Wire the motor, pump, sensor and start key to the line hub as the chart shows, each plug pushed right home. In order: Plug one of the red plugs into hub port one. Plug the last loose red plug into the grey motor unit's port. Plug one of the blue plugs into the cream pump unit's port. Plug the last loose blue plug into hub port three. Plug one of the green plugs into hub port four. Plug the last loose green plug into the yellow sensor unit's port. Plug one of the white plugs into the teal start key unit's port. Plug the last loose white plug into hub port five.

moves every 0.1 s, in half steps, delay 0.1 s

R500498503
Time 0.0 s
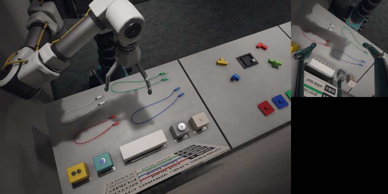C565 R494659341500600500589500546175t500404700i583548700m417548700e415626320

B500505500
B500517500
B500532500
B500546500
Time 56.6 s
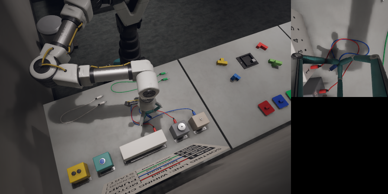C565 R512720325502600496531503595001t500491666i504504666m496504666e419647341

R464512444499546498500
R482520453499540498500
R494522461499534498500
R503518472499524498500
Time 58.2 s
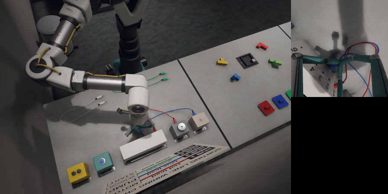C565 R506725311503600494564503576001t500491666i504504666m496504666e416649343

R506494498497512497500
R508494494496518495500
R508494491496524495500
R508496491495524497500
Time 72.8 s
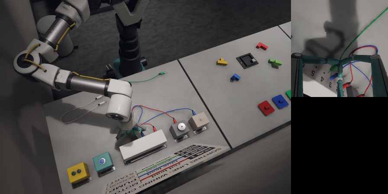C565 R500724308518598500571487569002t500491666i505504665m496505666e404649348

R507496489
R508496488500508500500
R507496489500504500500
R504496492
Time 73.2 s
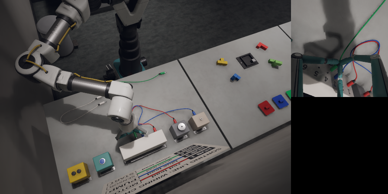C565 R501724306518598500577486562002t500491666i505504665m496505666e406650347

hold
hold
hold
R503498500496494498500
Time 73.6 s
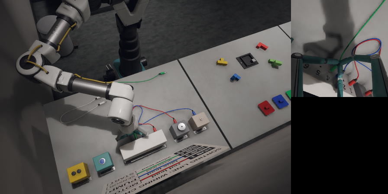C565 R501724304518598500578486561002t500491666i505504665m496505666e406650347

R503498497490488498500
R505498493486480496500
R505496491483476496500t500509495i491494495m508493495
R505496488482474497500t500510494i490493494m509492494
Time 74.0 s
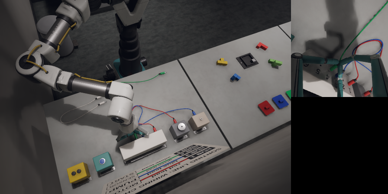C565 R501724304519598497575488565002t500491666i505504665m496505666e405650347

R507498486482474497500t500512494i489492493m511491493
R508498488486480499500t500512493i488492492m511491492
R508496485489486499500
R510496487m511491492
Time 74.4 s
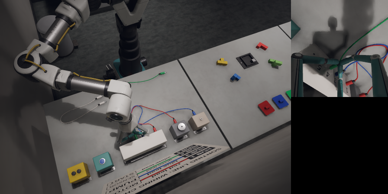C565 R502724302521597491565493576002t500492666i505505665m496505665e404651348

R508496488497494500500
hold
R505496493500498500500
hold
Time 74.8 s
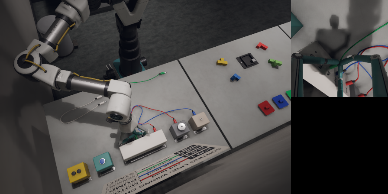C565 R502724301522597489562495578002t500492666i505505665m496505665e403651348

hold
R504496499
R503496503
R501496507
R499496508
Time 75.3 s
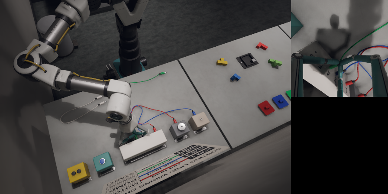C565 R502725301522597489562495578001t500492666i505505665m496505665e403651348

R498496510
R498496510
hold
hold
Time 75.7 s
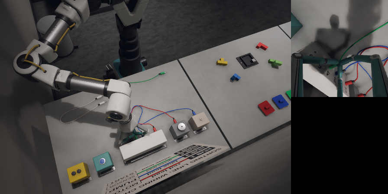C565 R502724301522597489562494578001t500492666i504504665m496504665e403651349

hold
R500496503
hold
hold
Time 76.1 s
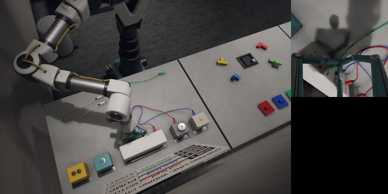C565 R502724301522597490562494578001t500492666i504504665m496504666e403651349

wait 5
Ri489492493
Rt500507496i494495496m506494496
Rt500499500i502500500m498499500
Rt500495501i508503502m492502502
Rt500495501i509503502m492503501
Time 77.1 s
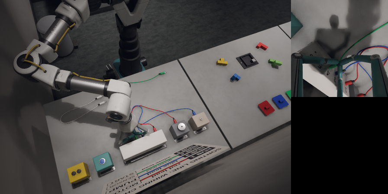C565 R502724301522597490562494578002t500491666i504504666m495504666e403651349

R501498502t500495501i509503502m493503501
Rt500498501i503501501m498501501
R501498502
Rt500501500i499500500m501500500
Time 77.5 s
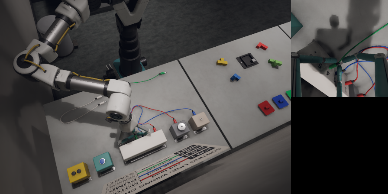C565 R502724301522597489562494578018t500485668i514508668m487507668e403651349

hold
Ri499500500
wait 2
R499488508t500498500i502501500m498501500
R496476517498498501500
R492458535498490504500t500498500
R491446555498480507500
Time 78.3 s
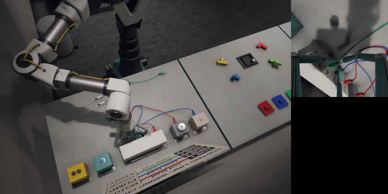C565 R502723302522597489562495579020t500484668i514508668m486508668e402650349

R505454584498470510500
R520470608496462511500
R535488627497456513500
R543498636496454514500
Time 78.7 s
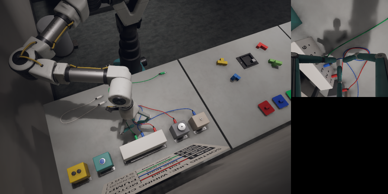C565 R502716315519598491549499587021t500483668i515509668m485508668e401648349

R548502639499454514500
R548504639499454514500e553504477
R548506639500454513500
R548506639500454513500
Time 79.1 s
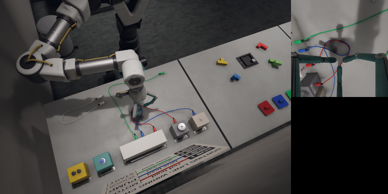C565 R509717337514599493525503597021t500483668i515509668m485508668e407649346

R548506639500452513500
R548506639500452513500
R548508639502452512500
R547512638502454512500
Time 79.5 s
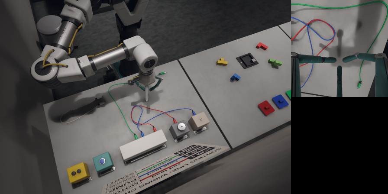C565 R517718359508600496499505600021t500483668i515509668m485508668e420651342

R546520634503454510500
R544530625503456510500
R537536607505462509500e592524499
R529536588504468507500
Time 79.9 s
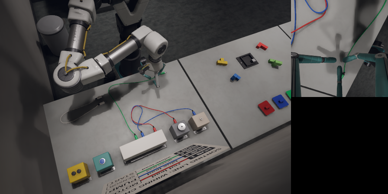C565 R523722379503600498474503597021t500483668i515509668m485508668e438654339

R520530562504476505500
R513524544503484503500
hold
R503506513500496500500
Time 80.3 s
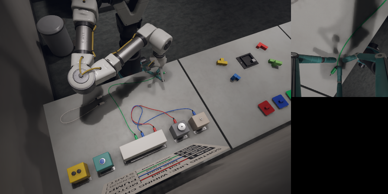C565 R526727389500600500462500592021t500483668i515509668m485508668e449657340

hold
hold
hold
R508502506500496500500
R517506512500490500500
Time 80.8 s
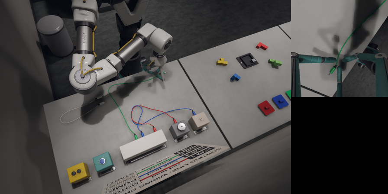C565 R527728390500600500461500592021t500483668i515509668m485508668e450658340

R529514520500482500500
R538522523498478501500
R531526519498480501500
R521528513
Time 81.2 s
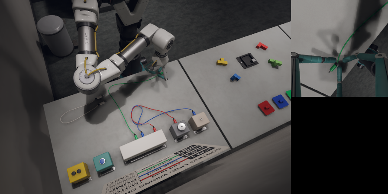C565 R529729392500600500456500590021t500483668i515509668m485508668e455659340

hold
R504510505
hold
Rt500502501i498498500m502498500
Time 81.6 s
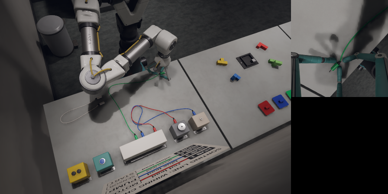C565 R533733393500600500449500586020t500484667i515509668m486508667e458661341

Rt500504501i496497500m504497500
Ri496498500
Rt500500501i496498500m501500500
Rt500498501i495498500
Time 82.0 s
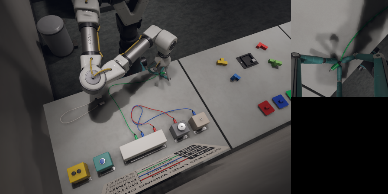C565 R533733393500600500449500586014t500487667i512506668m488507668e458661341

Rt500502499i497499498m503498498
Rt500507497i493496495m509495495
Rt500512494i489494492m514492492
Rt500512494i488493493m514492492
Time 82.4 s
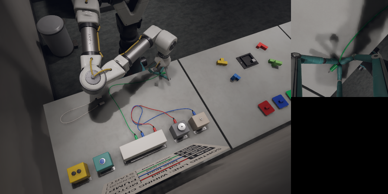C565 R533733393500600500449500586005t500490665i506504665m493505665e458661341

Rt500509496i492494496m509494496
Rt500507497i494496497m506495497
Rm506494497
Rt500509496i492494496m508493495
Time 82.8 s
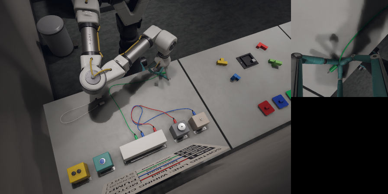C565 R533733393500600500449500586001t500491665i505504664m495505665e458661341

Rt500508497i493495497m506494496
Rt500509496i492494496m508493495
Rt500511494i489493494m510492493
R498490501i489493493m511491493
R496476498t500512494
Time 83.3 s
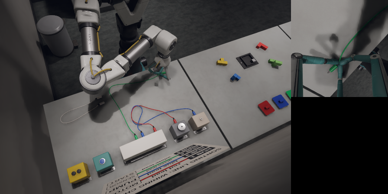C565 R533733393500600500449500586001t500492665i505504665m496505665e458661341

R484454484500506500500t500510495i491494495m509493495
R468436467499514498500t500508496i493495496m507494496
R447430442499522498500
R428436422499528498500i492495496
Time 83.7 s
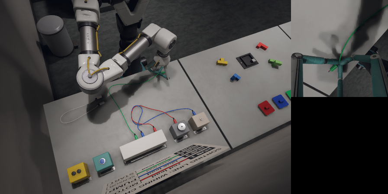C565 R531728391500600500451500587001t500492666i505504665m496505666e455658340

R412454407500532500500
R404470400498534501500
R402484397498534501500
R402492397497534500500
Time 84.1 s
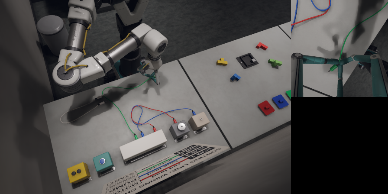C565 R518720377501600499466501594001t500492666i505504665m496505666e435652339

R400496395497532500500
R399498394497532500500
R398498392497532500500
R399498394497534500500
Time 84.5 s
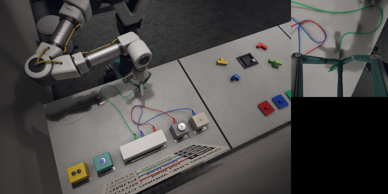C565 R502719360501600498484502599001t500492666i505504665m496505666e412649344

R399498394497534500500
R398500392497534500500
R399500391497532500500e411476556
R398498392497532500500
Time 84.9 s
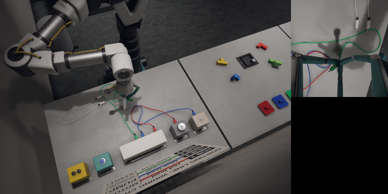C565 R486719343501600498502502600001t500492666i505504665m496505666e394646353

R398498392497532500500
R398498395496534498500
R396500394497534497500
R396500394497534497500
